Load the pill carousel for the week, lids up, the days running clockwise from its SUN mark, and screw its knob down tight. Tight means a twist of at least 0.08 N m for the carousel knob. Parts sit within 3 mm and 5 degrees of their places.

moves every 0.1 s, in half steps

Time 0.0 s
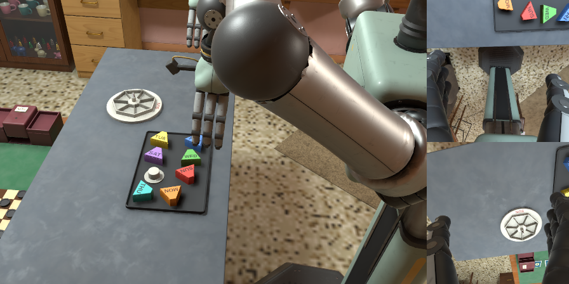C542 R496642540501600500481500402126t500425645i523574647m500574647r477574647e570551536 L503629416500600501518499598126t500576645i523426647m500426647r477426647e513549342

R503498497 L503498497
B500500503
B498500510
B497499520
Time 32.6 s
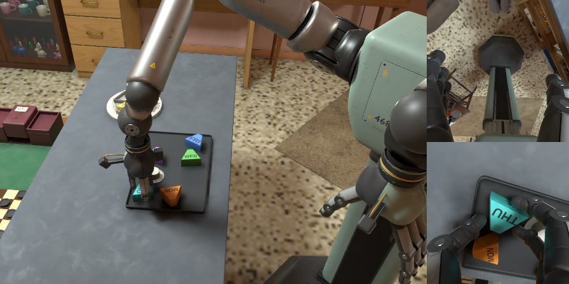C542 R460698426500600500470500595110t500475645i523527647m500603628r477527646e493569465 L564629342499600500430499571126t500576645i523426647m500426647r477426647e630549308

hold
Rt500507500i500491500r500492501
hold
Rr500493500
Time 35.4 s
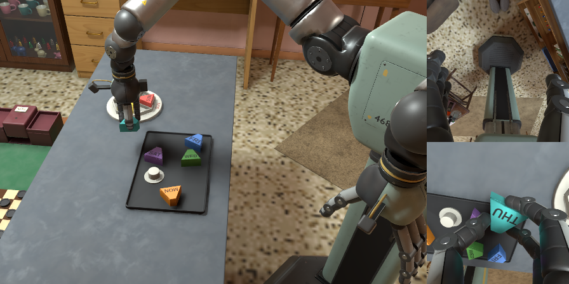C542 R445679477500600499483501599103t500482645i523518647m500603628r477518647e507561493 L564629342499600500430499571126t500576645i523426647m500426647r477426647e631549308

R474498605502508501500
R472496602502508501500
R472498602502508501500
R474500603502508501500
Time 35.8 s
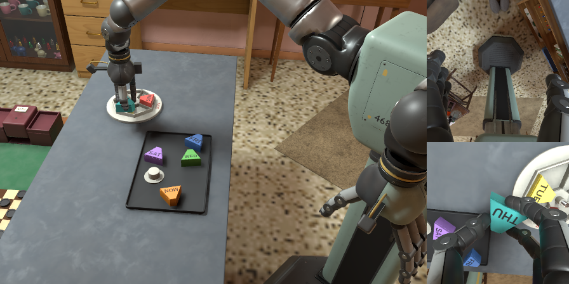C542 R439680499501600500489500599103t500482645i523518647m500603628r477518647e507565496 L564629342499600500430499571126t500576645i523426647m500426647r477426647e631549308

R474502603500506500500
R474504603500506500500
R474506597501508502500
R476510589501508502500
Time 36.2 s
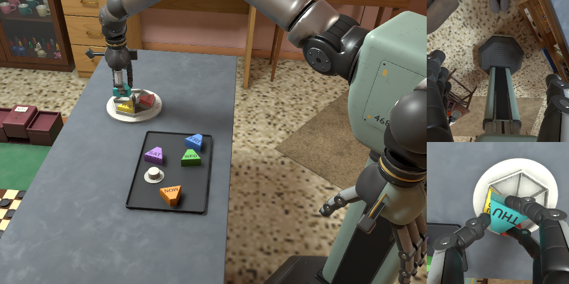C542 R433681521500600500494500600103t500482645i523518647m500603628r477518647e504573498 L564629342499600500430499571126t500576645i523426647m500426647r477426647e631549308

R483514574
R488516555500504500500
R495516530
R500514513
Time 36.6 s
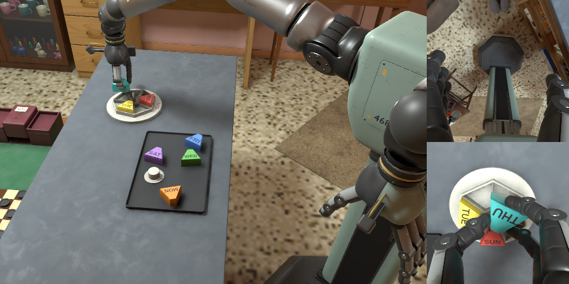C542 R430685531501600499497501600103t500482645i523518647m500603628r477518647e500583499 L564629342499600500430499571126t500576645i523426647m500426647r477426647e631549308

R501506502501500502500
hold
R504498499
hold
hold
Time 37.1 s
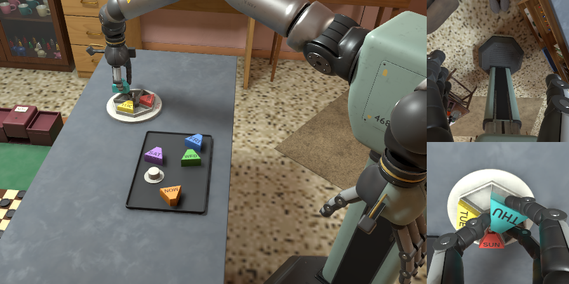C542 R430686531500600500497500600103t500482645i523518647m500603628r477518647e500584499 L564629342499600500430499571126t500576645i523426647m500426647r477426647e631549308

hold
R504496499
R505496497
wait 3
R504498499
